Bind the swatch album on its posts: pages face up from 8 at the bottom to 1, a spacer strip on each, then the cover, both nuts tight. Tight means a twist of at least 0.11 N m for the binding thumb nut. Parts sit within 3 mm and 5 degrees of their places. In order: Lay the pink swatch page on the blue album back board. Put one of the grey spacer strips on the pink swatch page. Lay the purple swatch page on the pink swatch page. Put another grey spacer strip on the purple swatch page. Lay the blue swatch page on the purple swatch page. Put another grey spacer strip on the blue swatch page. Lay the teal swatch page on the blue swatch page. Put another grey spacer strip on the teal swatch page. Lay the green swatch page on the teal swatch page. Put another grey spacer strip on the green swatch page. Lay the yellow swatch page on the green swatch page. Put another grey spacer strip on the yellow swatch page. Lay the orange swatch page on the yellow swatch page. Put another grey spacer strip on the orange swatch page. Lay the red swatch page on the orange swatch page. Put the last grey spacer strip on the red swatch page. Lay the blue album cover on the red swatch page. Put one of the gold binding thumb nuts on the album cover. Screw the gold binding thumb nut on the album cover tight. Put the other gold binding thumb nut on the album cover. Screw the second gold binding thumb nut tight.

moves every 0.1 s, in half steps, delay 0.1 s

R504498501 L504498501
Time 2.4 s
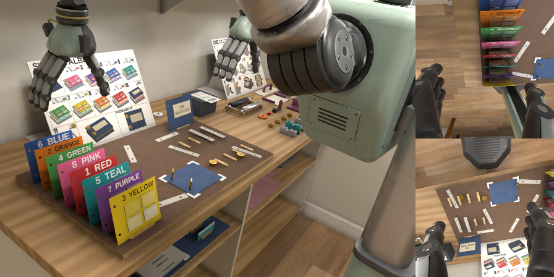C526 R534567505500600500431500427126t500425645i523574647m500574647r477574647e592488549 L440575439500600500569500573126t500576645i523426647m500426647r477426647e483472381

R504504499 L504504501
R504520499e498520501 L504518499e497520505
R502536500e498538500 L502534499e497536503
R502542500e498546500 L502542499e497544505
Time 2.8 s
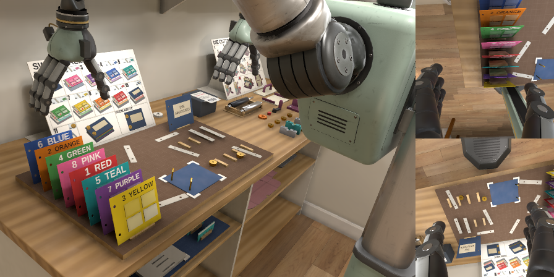C526 R534571505500600500431501427126t500425645i523574647m500574647r477574647e592490549 L441578439500600500569500573126t500576645i523426647m500426647r477426647e483473382

R502542500e498544500 L502542500e497544505
R504534499e500538498 L504532501e501540504
R504518499e502524499 L504516501e503526505
L504500499
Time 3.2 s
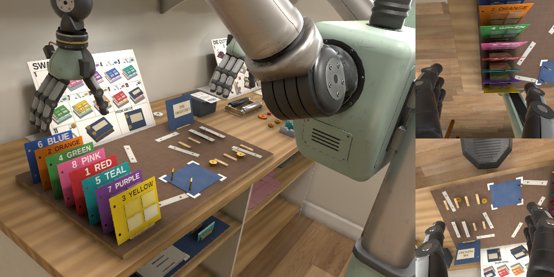C526 R534579505500600500431501427126t500425645i523574647m500574647r477574647e592499549 L440587439500600500569500573126t500576645i523426647m500426647r477426647e483483382

hold
hold
hold
hold
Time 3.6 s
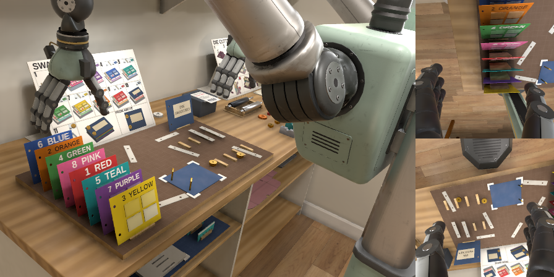C526 R534579505500600501431500427126t500425645i523574647m500574647r477574647e592500549 L441586439500600500569500573126t500576645i523426647m500426647r477426647e484483381

B500500505
B499498515
B498497528
B497496541
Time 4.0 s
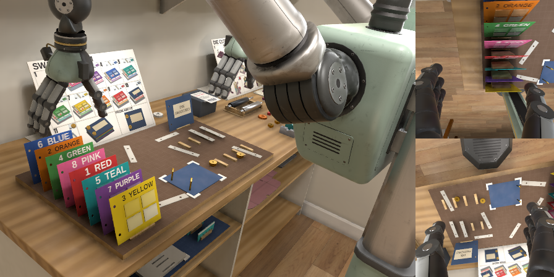C526 R532579503500600500434500425126t500425645i523574647m500574647r477574647e590500549 L441587434500600500566500575126t500576645i523426647m500426647r477426647e485483379

B496495552
R502498499 B496493561
B495493569
B495493571
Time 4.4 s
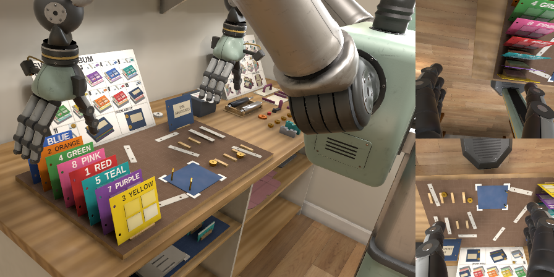C526 R523579491500600501447501415126t500425645i523574647m500574647r477574647e574500546 L445587408500600500553500585126t500576645i523426647m500426647r477426647e496483363

B495492574
B496492572
B496493566
B496494563
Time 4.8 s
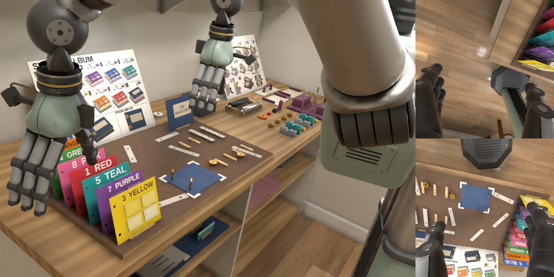C526 R514579474500600501467501406126t500425645i523574647m500574647r477574647e552500539 L456586376500600500533500594126t500576645i523426647m500426647r477426647e516483343

B496495553
B497496542
B498497530
B499498516
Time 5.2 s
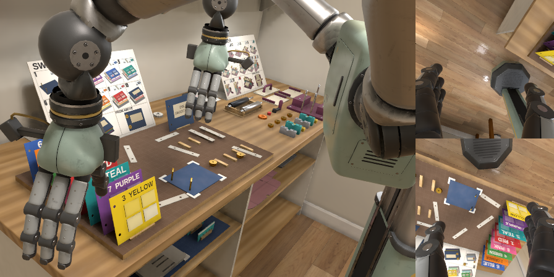C526 R511579461500600501482501402126t500425645i523574647m500574647r477574647e537500530 L468587355500600501519499598126t500576645i523426647m500426647r477426647e534483331

hold
hold
hold
hold
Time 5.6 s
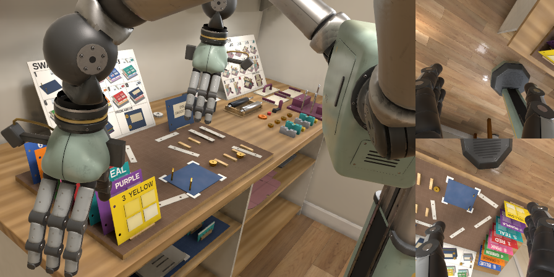C526 R510579460500600500483500401126t500425645i523574647m500574647r477574647e535500529 L469587354500600500517500599126t500576645i523426647m500426647r477426647e537483329

hold
R497504505495496503500t500503500i500497500m500497500r500497500
R485512511492492506500t500507500i500493500m500493500r500493500e511502523
R473524516485486509500t500510500i500490500m500490500r500490500e524498537
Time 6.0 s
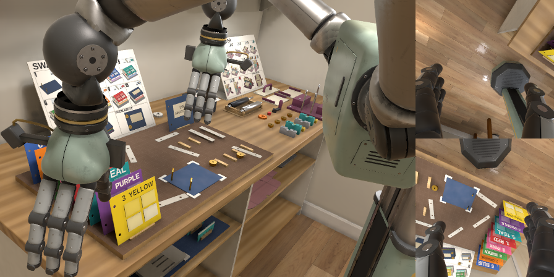C526 R509580461499600498485498401126t500426645i523572647m500572647r477572647e535501530 L469587353500600500517500599126t500576645i523426647m500426647r477426647e537483329

R462532519478480513500t500511500i500490500m500490500r500490500e531506551
R458536520475478517500t500509499i500490499m500490499r500490499e526528560
R453538521475476518500t500507500i500490500m500490500r500490500e521550565
R453538521477476519500t500506500i500489500m500489500r500489500e517568564
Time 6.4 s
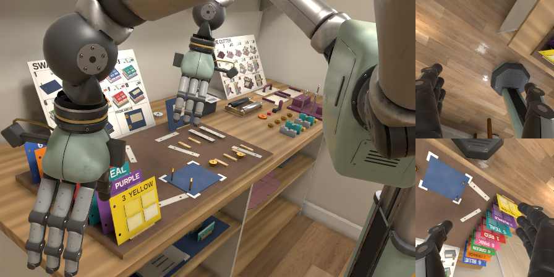C526 R500587464490598482501482402102t500438645i523558647m500558647r477558647e541503540 L469586353500600500517500599126t500576645i523426647m500426647r477426647e537483329

R451540523476478521500t500506500i500489500m500489500r500489500
R453542521476478523500t500507500i500489500m500489500r500489500
R455542522478478523500t500508499i500489500m500489500r500489500
R456540520479478526500t500509499i500489500m500489500r500489500
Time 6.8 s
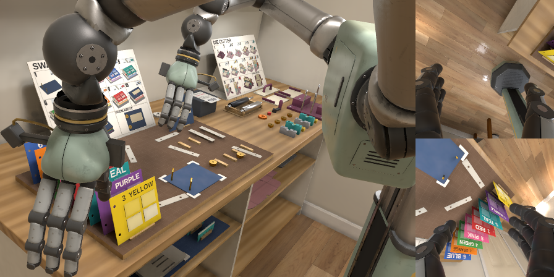C526 R489597468481591463522467408083t500445646i523546647m500546647r477546647e545517553 L469587354500600500517500599126t500576645i523426647m500426647r477426647e537484329

R453540521479478528500t500509500i500488500m500488500r500488500
R453542523479480528500t500510500i500488500m500488500r500488500
R453540523479482526500t500510500i500488500m500488500r500488500
R452540521481482528500t500510500i500488500m500488500r500488500e515550516
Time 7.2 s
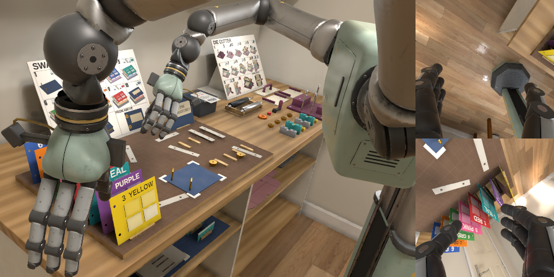C526 R478606472471579446543460419060t500455645i523532647m500532647r477532647e551530562 L469586354500600500517500599126t500576645i523426647m500426647r477426647e537484329

R452540521480482530500t500510500i500488500m500488500r500488500e510544511
R452542519480484530500t500511500i500489500m500489500r500489500e502550507
R452542519482484533500t500512500i500494500m500494500r500494500
R450540519482486533500t500512500i500495500m500495500r500495500
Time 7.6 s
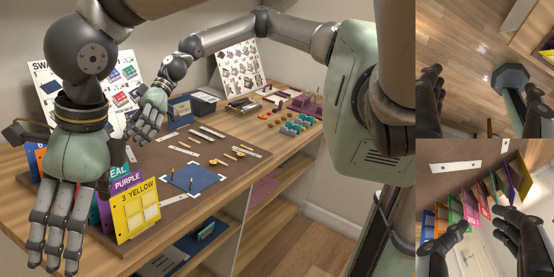C526 R466615476464563431562461432035t500466645i523519647m500519647r477519647e554541565 L469586354500600500517500599126t500576645i523426647m500426647r477426647e537483329

R453538517484488531500t500512500
R460536504487490526500t500509500i500499500m500499500r500499500
R469534492491494518500t500508497i500495498m500495498r500495498
R479524486494498509500t500502500i500500499m500500499r500500499
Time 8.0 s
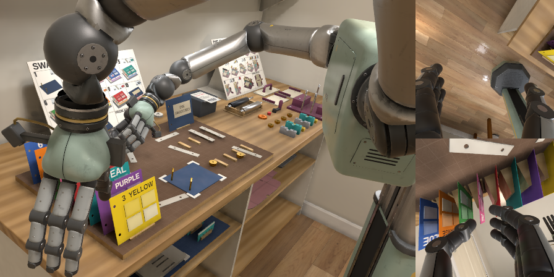C526 R456623478459547422575468442020t500478645i523516647m500516647r477516647e551552562 L469586354500600500517500599126t500576645i523426647m500426647r477426647e537483329

R489514485497500503500t500503500
R497506489t500505499i500498500m500498500r500498500
Rt500515494i500493498m500493498r500493498
Rt500500501i500501501m500501501r500501501
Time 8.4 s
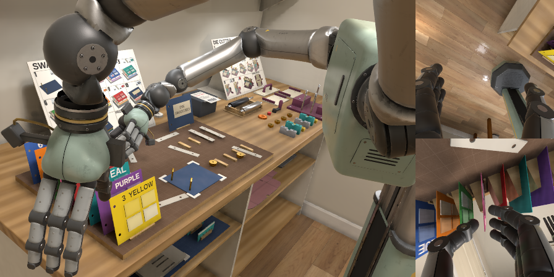C526 R453626476459545421576470443013t500483644i523514646m500514646r477514646e548557559 L469587354500600500517500599126t500576645i523426647m500426647r477426647e537483329

Rt500498502i500503501m500503501r500503501
hold
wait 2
R504496501
hold
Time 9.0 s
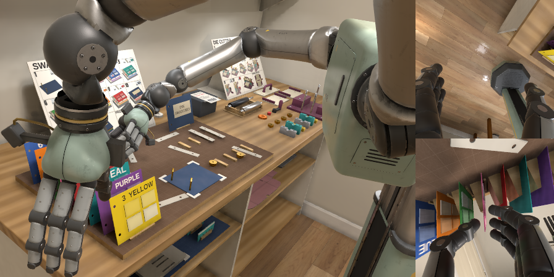C526 R454626476458545421576470443014t500483645i523515646m500515646r477515646e548557559 L469586354500600500517500599126t500576645i523426647m500426647r477426647e537483329

hold
hold
R499500494
R497504487
R493508480
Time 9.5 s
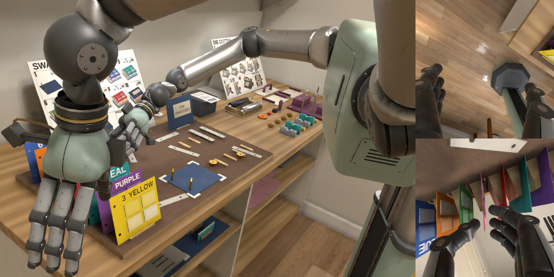C526 R453626475458545421576470443014t500483645i523515646m500515646r477515646e548557559 L469586354500600500517500599126t500576645i523426647m500426647r477426647e537483329

R487512476t500502500i500499500m500499500r500499500
R487512476t500503499
R491510477t500507497i500497499m500497499r500497499
R495506486t500501500i500499500m500499500r500499500
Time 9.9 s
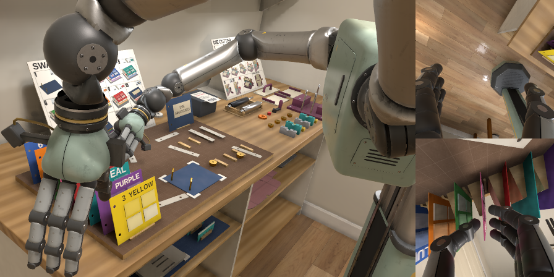C526 R451629470459545421576469443012t500484645i523515646m500515646r477515646e545559556 L469587354500600500517500599126t500576645i523426647m500426647r477426647e537483329

R498502491t500504498i500498499m500498499r500498499
Rt500498501i500500501m500500501r500500501
Rt500502501i500496501m500496501r500496501
hold
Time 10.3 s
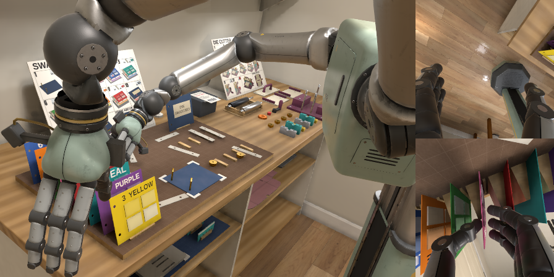C526 R450630468459545421576470443007t500488644i523513646m500513646r477513646e543560554 L469586354500600500517500599126t500576645i523426647m500426647r477426647e537483329

Rt500503501i500495500m500495500r500495500
Rt500504500i500494499m500494499r500494499
Rt500505500i500494499m500494499r500494499
Rt500502499i500499499m500499499r500499499
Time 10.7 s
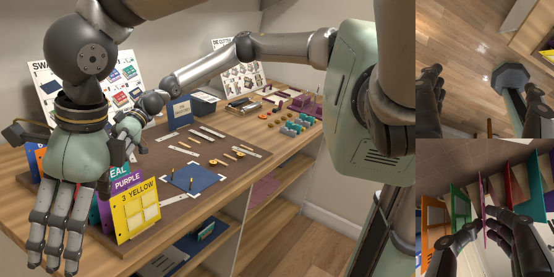C526 R450630468458545421576470443002t500489645i523508647m500509647r477508647e543560554 L469586354500600500517500599126t500576645i523426647m500426647r477426647e537483329

Rt500507496i500497498m500497498r500498498
Rt500512493i500495497m500494497r500496497
R502496500t500514493i500493497m500492497r500493497
R503492505
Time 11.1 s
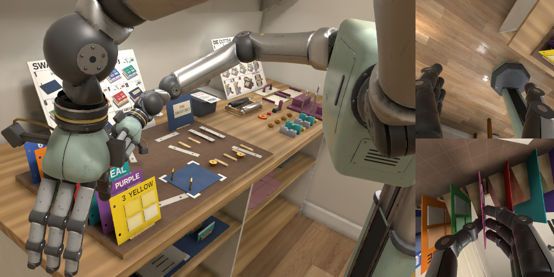C526 R450630468458545421576470443000t500491644i523507646m500508646r477507646e543560554 L469587354500600500517500599126t500576645i523426647m500426647r477426647e537483329

R507484514i500493497
R519472533r500494498
R531462557e534470537
R546458581e555464551
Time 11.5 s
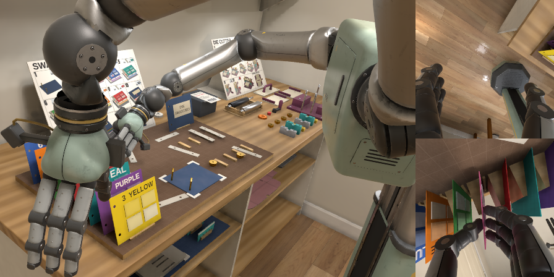C526 R451627472458545421576470443000t500491644i523507646m500507646r477506646e546558557 L469587353500600500517500599126t500576645i523426647m500426647r477426647e537483329

R557458593498500500500e569468554
R568468591490500489500e577478548
R578480575481502479500e575490539
R592498554468506461500
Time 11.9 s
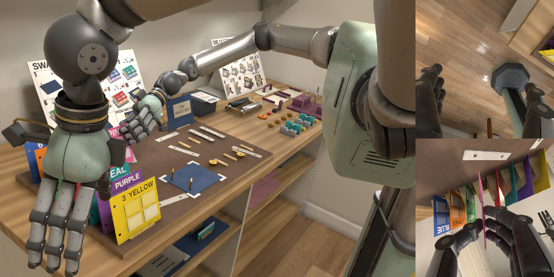C526 R463619490459544420575466443000t500491644i523507646m500507646r477506646e561551569 L469586354500600500517500599126t500576645i523426647m500426647r477426647e537483329

R606514537456506444500
R613516528450506434500
R616518523449504432500
R610520521451502430500
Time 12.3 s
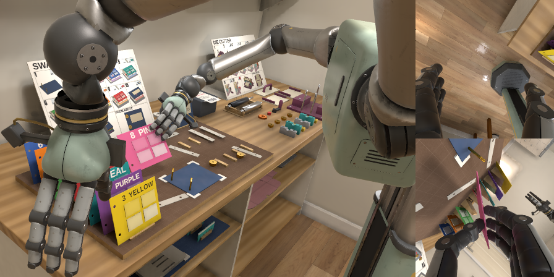C526 R485620500469532410550426456000t500491644i523507646m500507647r477506646e577554575 L469586354500600500517500599126t500576645i523426647m500426647r477426647e537483329

R606524520454500429500
R593524517460496438500
R581526514466496446500
R550518506479496468500
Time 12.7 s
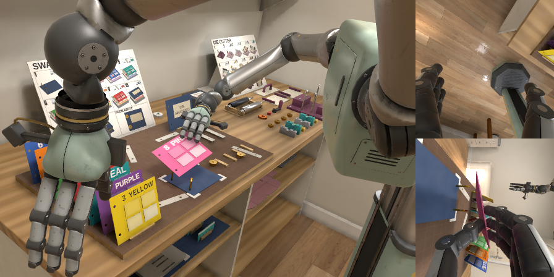C526 R508624504481513403504401486000t500491644i523507646m500507647r477506646e588559576 L469586354500600500517500599126t500576645i523426647m500426647r477426647e537483329

R526512502489498485500
R509506498497498495500
hold
Rt500512494m500492496
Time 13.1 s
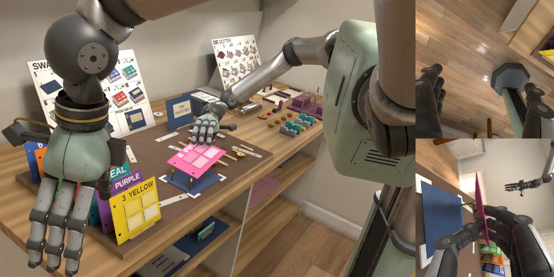C526 R515627505484506402488401496000t500492644i523507646m500508647r477506646e590562576 L469586354500600500517500599126t500576645i523426647m500426647r477426647e537483329

hold
hold
R500500498498500500500
R500504498498502500500
R500508498498502500500
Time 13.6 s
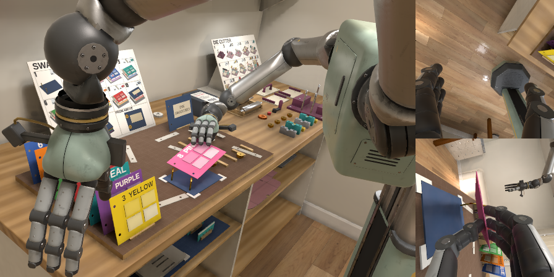C526 R515628505484505401487401497000t500492644i523507646m500507646r477506646e589563576 L469586354500600500517500599126t500576645i523426647m500426647r477426647e537483329

R501510496496502499500
R501512496
R502512499
R500510500
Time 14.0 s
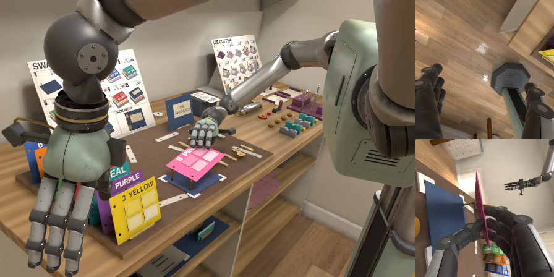C526 R515630505483504402487401499000t500492644i523507646m500507646r477506646e589565575 L469586354500600500517500599126t500576645i523426647m500426647r477426647e537483329

R500510498
R502506499
R502504499
hold
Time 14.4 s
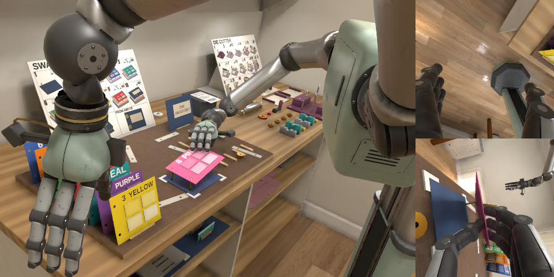C526 R515632505483504402487401499000t500492644i523507646m500507646r477506646e588567574 L469586354500600500517500599126t500576645i523426647m500426647r477426647e537483329

hold
hold
R502498500504500499500
R502500500511498499500
R502502500519496497500e488466507
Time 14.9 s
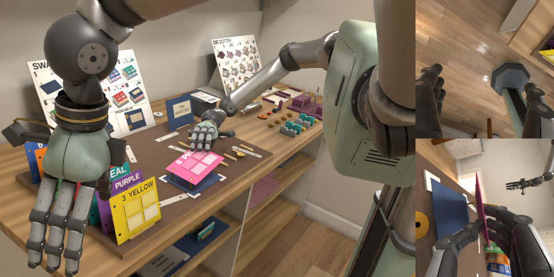C526 R515633505483505402486401497000t500492644i523507646m500507646r477506646e588566575 L469586354500600500517500599126t500576645i523426647m500426647r477426647e537483329

R502504500526496494500t500509496i500495498m500493497r500495497
R502512500527498492500t500503499i500498499m500498499r500498499
R502518499525498492500t500499500i500501500m500501500r500501500
R501516496520496495500
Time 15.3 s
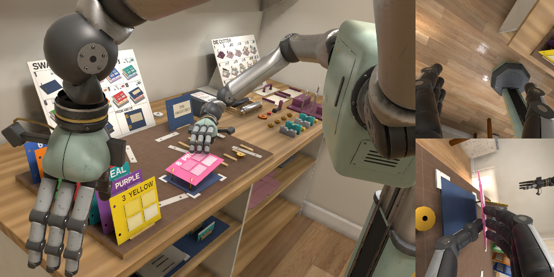C526 R515635505485522404483403481000t500491644i523507646m500508646r477507646e586559576 L469586354500600500517500599126t500576645i523426647m500426647r477426647e537483329

R500512498516496496500t500500499i500501500m500501500r500501500
R500506498520496495500t500500499i500501500m500501500r500501500
R500500498528496495500t500498500i500503500m500503500r500503500
R502498499534494494500t500494500i500506500m500506500r500507500
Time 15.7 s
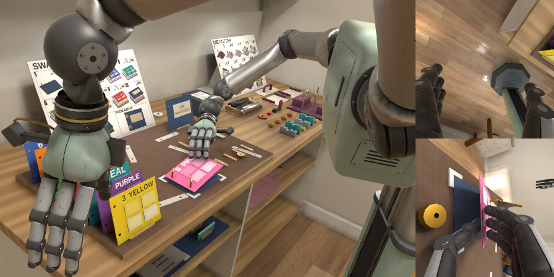C526 R515639505489536407479408467002t500489644i523509646m500509647r477508646e584556576 L469586354500600500517500599126t500576645i523426647m500426647r477426647e537483329

R504498501539494493500t500492500i500506500
R507498506539494493500t500495500e485468501
R511498513535494492500
R507496520531496491500
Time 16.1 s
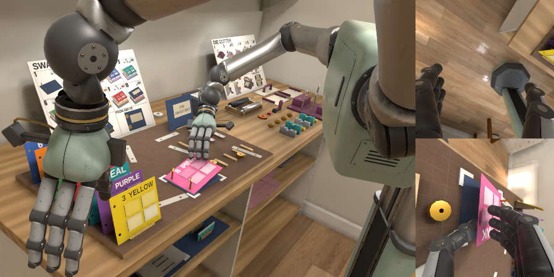C526 R516639506495561421477422442014t500483644i523514646m500515647r477514646e583549577 L469586354500600500517500599126t500576645i523426647m500426647r477426647e537483329

R498494524527502490500
R464492522531516483500
R426494515537528476500
R397494509542540473500
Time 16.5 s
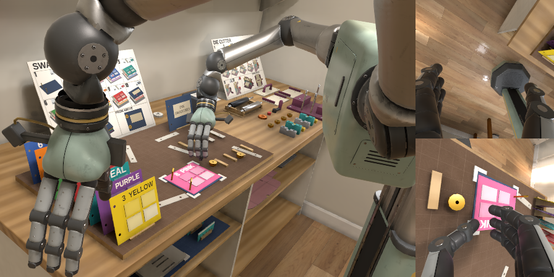C526 R514639512498577437468440427015t500482644i523515646m500515647r477515646e579545576 L470586354500600500517500599126t500576645i523426647m500426647r477426647e537483329

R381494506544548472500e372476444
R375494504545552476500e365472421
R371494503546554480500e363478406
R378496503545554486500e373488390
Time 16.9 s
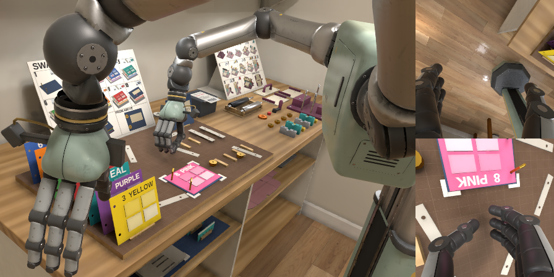C526 R488639514499594465434473430015t500482644i523515646m500515647r477515646e554541565 L469587354500600500517500599126t500576645i523426647m500426647r477426647e537484329

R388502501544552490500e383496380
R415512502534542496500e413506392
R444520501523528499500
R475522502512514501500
